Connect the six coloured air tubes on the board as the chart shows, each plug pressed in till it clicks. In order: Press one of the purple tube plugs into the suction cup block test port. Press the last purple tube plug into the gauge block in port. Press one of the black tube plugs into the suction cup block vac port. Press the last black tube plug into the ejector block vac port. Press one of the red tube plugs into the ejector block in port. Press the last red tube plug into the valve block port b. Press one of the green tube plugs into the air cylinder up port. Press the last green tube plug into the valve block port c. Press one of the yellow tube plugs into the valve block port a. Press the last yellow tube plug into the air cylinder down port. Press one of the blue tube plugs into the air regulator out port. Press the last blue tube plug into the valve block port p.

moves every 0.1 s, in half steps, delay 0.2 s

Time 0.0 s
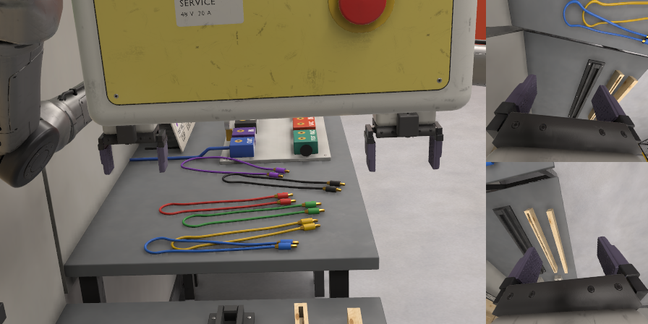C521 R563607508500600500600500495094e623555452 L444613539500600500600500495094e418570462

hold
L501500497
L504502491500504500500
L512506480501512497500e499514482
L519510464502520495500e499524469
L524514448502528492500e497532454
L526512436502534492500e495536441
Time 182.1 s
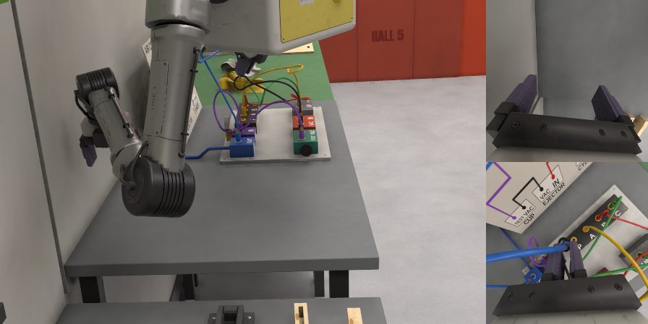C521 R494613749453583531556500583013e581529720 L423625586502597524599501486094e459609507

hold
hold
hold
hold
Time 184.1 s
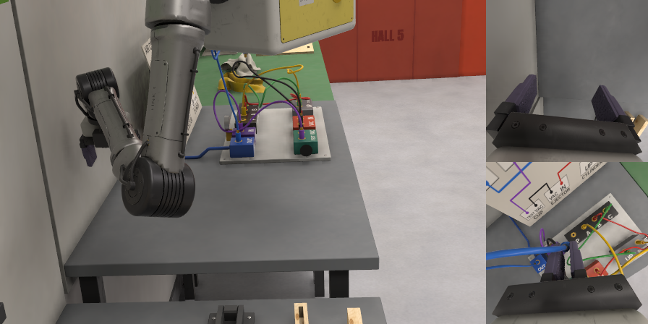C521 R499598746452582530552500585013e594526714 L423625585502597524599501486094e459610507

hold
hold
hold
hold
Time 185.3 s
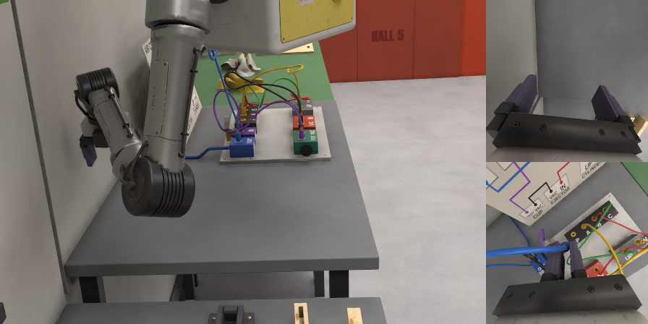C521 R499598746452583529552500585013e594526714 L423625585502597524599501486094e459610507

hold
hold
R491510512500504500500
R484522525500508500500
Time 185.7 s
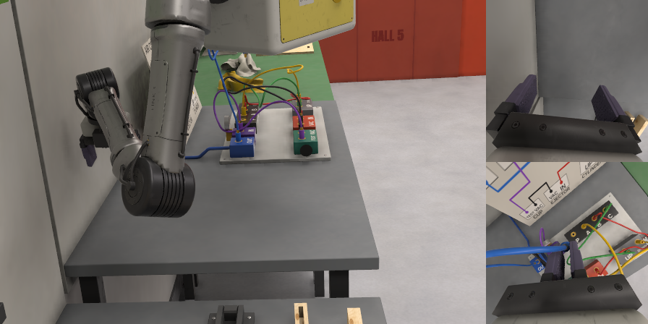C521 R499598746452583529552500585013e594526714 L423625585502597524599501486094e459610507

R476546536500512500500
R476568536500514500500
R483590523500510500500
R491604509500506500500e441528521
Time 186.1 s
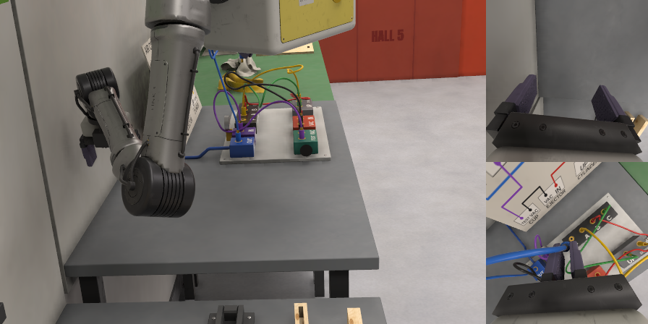C521 R495605751454583532558500582013e588527717 L423625586502597524599501486094e459610507

R497610499e447536515
R500604496e453546510
R502594495e465550503
R501584493e472548499
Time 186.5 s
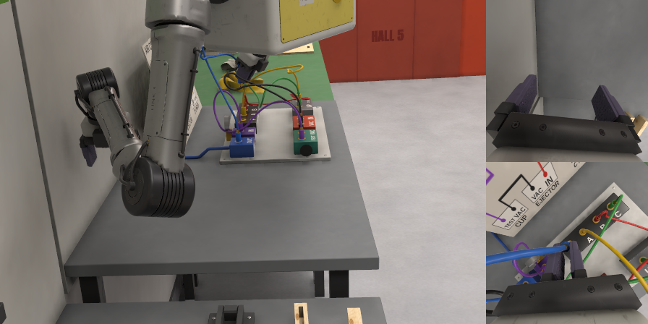C521 R493626753456583534561500579013e575533722 L423625585502597524599501486094e459610507

R502572495e476544497
R503558496e477542496
R502538499e486530496
R499524498e494518497
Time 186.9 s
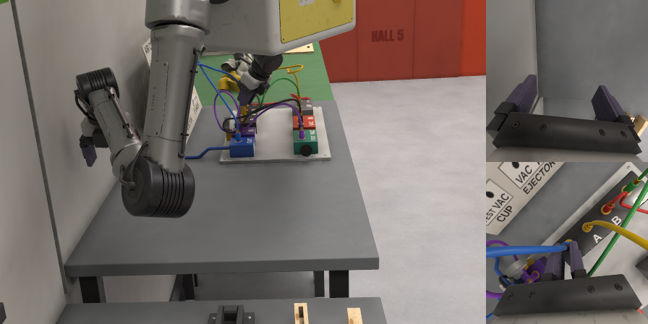C521 R494642752456583534561500579013e568543722 L423625585502597524599501486094e459610507

R500510500e499510498
Re502502499
hold
hold
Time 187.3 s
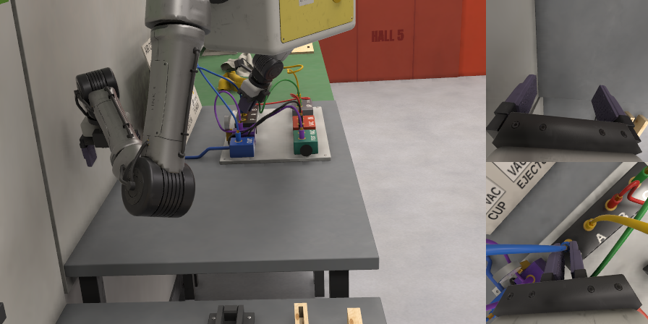C521 R494647752456583534561500579013e566547722 L423625585502597524599501486094e459610507

hold
hold
hold
hold
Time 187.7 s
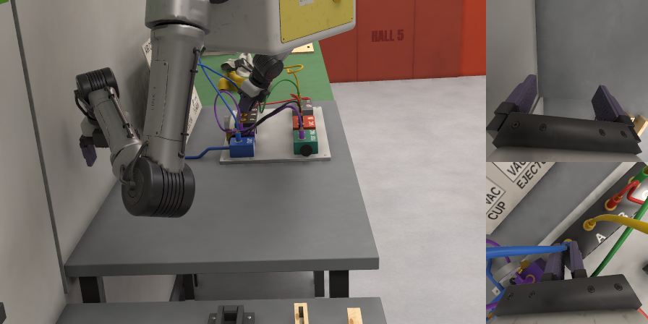C521 R494647752456583534561500579013e566547722 L423625585502597524599501486094e459610507

hold
R500506500502500504500
R498510501503500505500
R500514500
R500516500
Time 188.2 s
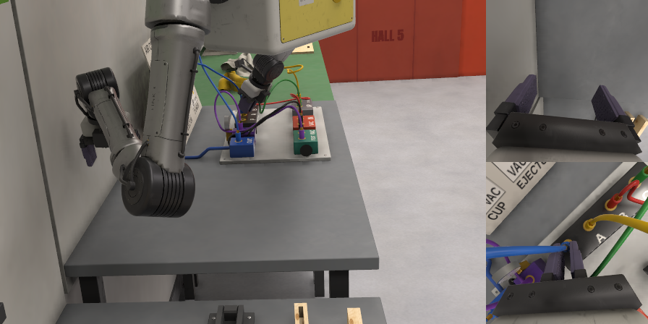C521 R494648752455582534561500579013e567548721 L423625586502597524599501486094e459610507

R500516500
R500514500
hold
hold
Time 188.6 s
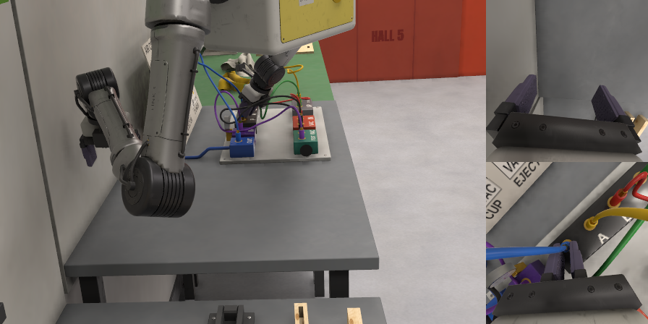C521 R494650752454582535561500579013e566551721 L423625586502597524599501486094e459610507

hold
R501512497499500498500
R503518496498500496500
R503520496497500495500
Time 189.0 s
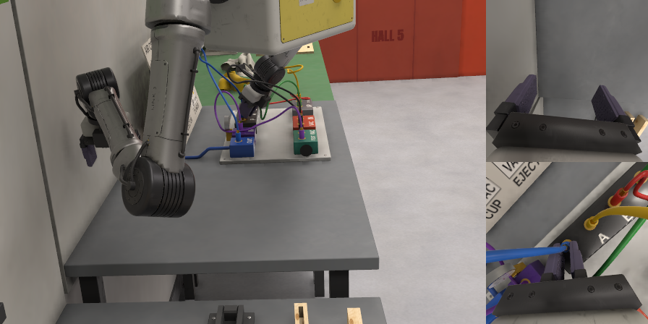C521 R494651752454582535561500580013e566551720 L424625586502597524599501486094e459610507

R502516495496500493500
R502516495493500490500
R500516496
R503516494500500500500
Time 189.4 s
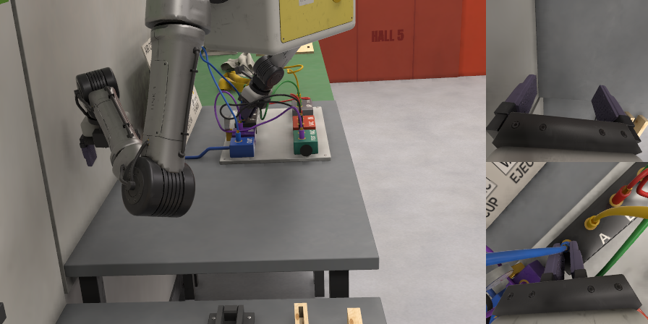C521 R493652752456583533561500580013e564551721 L423625586502597524599501486094e459609507

R507512492507500510500
R505512493
R503512494499500498500
hold
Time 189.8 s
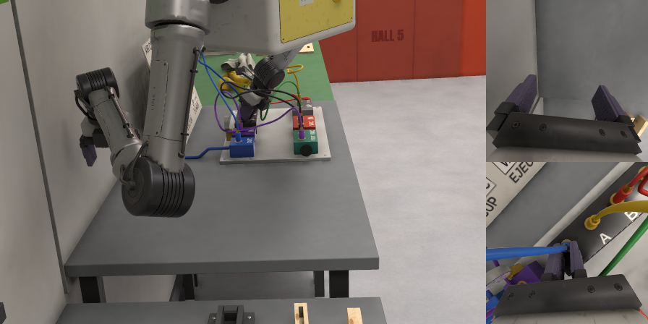C521 R494653752453581535560500580013e565553720 L423625586502597524599501486094e459610507

hold
hold
hold
hold
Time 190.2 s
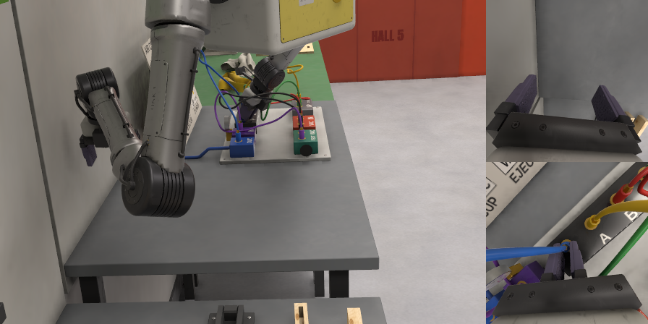C521 R494653752454582535560500580013e565553720 L423625586502597524599501486094e459610507

R501506497
R500502500500502500511
R500500500
hold
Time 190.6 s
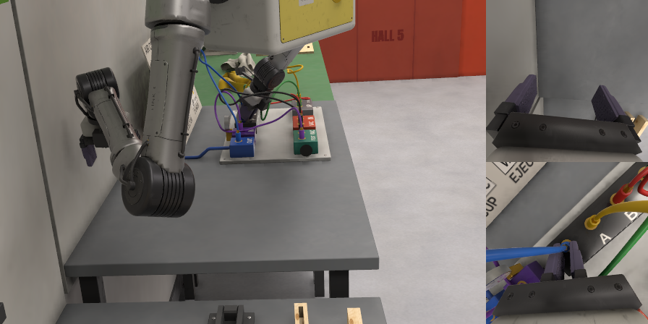C521 R494653752454582535561500580013e565553720 L423625586502597524599501486094e459610507

hold
hold
hold
hold
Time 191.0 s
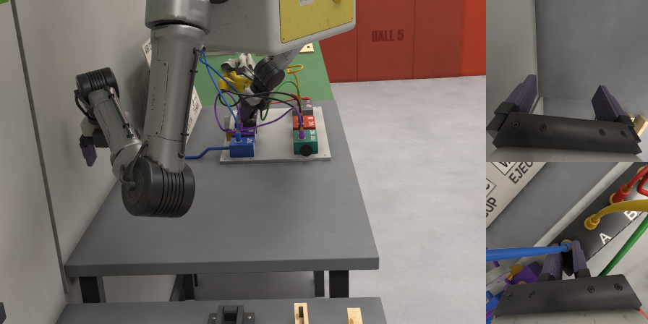C521 R494653752455582535561500579024e565553720 L423625586502597524599501486094e459610507

R502494499
R503484496
R506466494
R511448494500500500516
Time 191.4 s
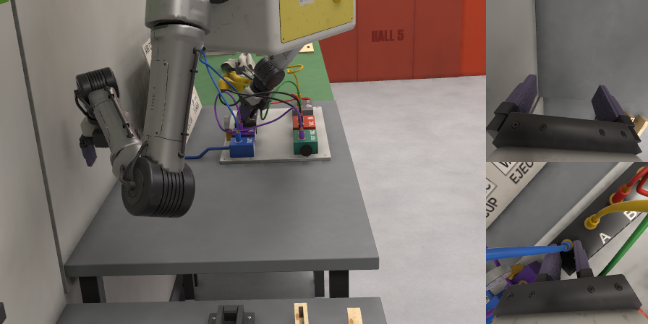C521 R494652752455582535561500579024e566553720 L423625585502597524599501486094e459610507

R510428497e533442507
R505412497e537434505
R502400499e539436501
R502394499
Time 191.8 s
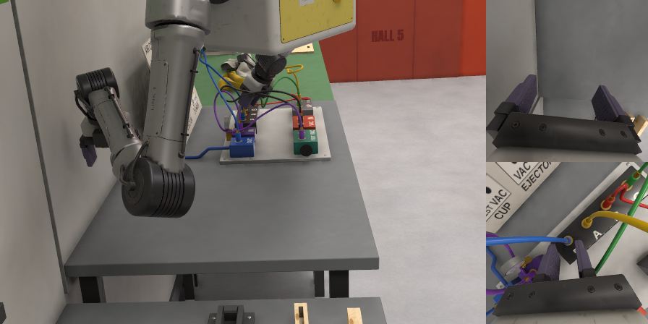C521 R495637750455582535561500579037e573542721 L423625585502597524599501486094e459610507

R500392500
R500390500
R504394498
R510400493
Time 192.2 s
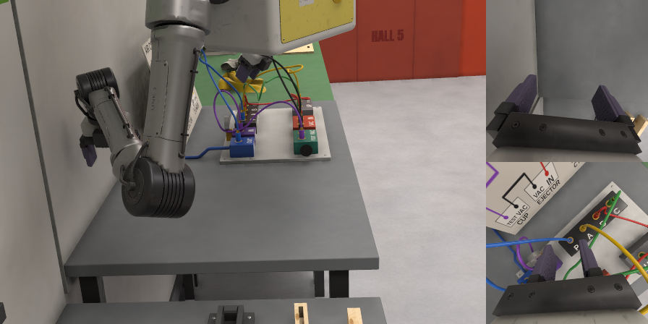C521 R496618750455582535561500579040e580533720 L423625585502597524599501486094e459610507

R528418480
R548438467
R568458454
R580470443
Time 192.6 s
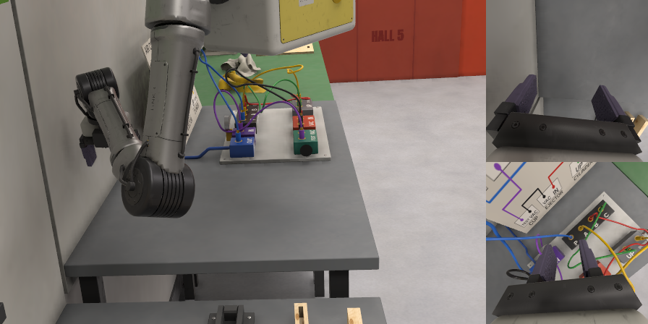C521 R500599747455582535561500579040e591527715 L423625586502597524599501486094e459610507

R587476439
R587478439e595500414
R584478441e584504411
R577480444e575500411
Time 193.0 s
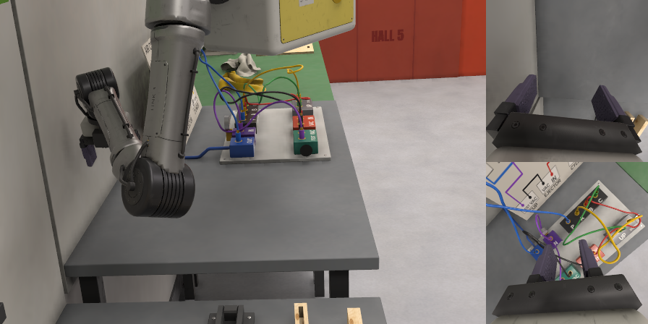C521 R519592734455582535561499579040e614526698 L423625585502597524599501486094e459610507

R559486459
R538492474
R518494488
hold
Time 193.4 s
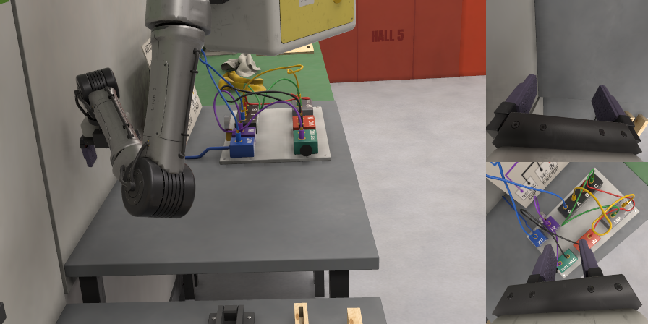C521 R530588726455582535561500579040e624526685 L424625585502597524599501486094e459610507

hold
hold
hold
hold
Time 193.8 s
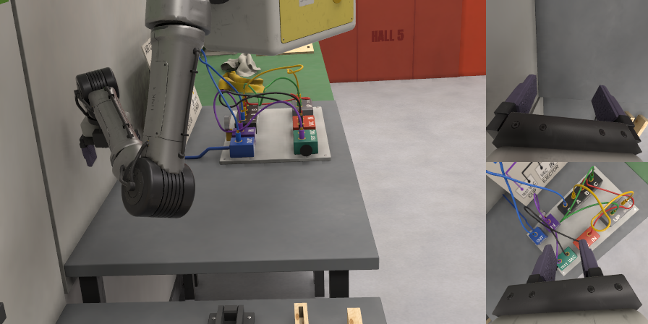C521 R532588725455582535561500579040e626525682 L423625585502597524599501486094e459610507

hold
hold
hold
hold
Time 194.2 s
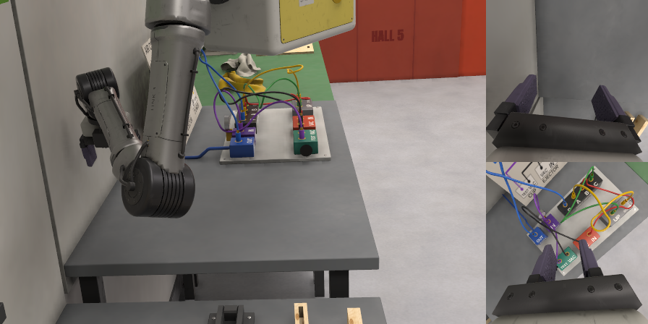C521 R532588725455582535561500579040e626525683 L423625585502597524599501486094e459610507

hold
hold
hold
hold
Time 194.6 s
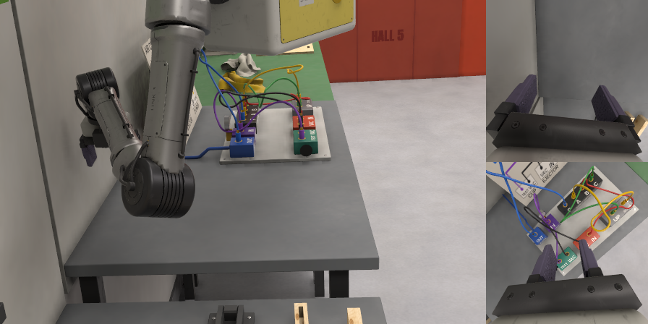C521 R532588725455582535561500579040e626525683 L423625585502597524599501486094e459610507

hold
hold
hold
hold
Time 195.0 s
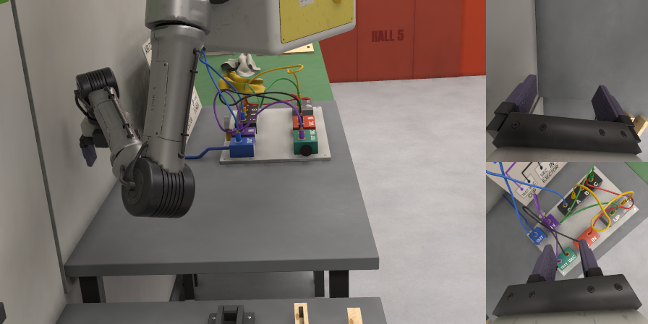C521 R532588725455582535561500579040e626525683 L423625585502597524599501486094e459610507

hold
hold
hold
hold
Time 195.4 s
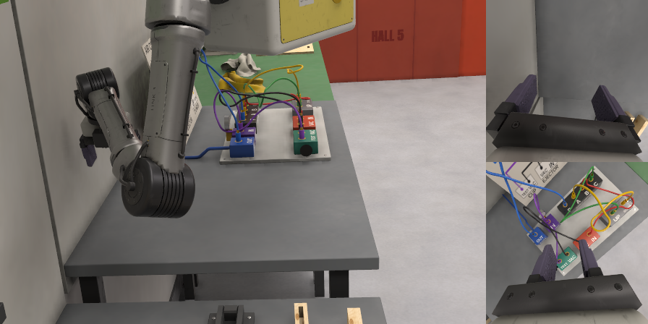C521 R532588725455582535561500579040e626525683 L423625585502597524599501486094e459610507

hold
hold
hold
hold
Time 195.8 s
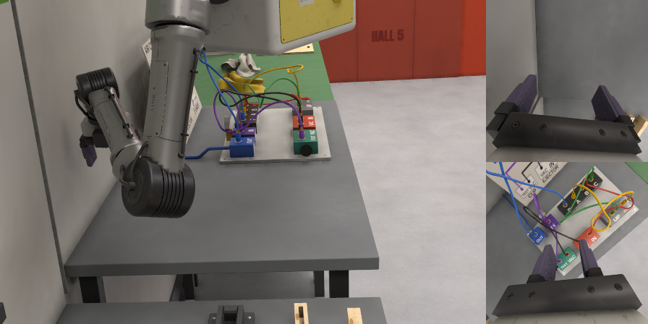C521 R532588725455582535561500579040e626525683 L423625585502597524599501486094e459610507

done
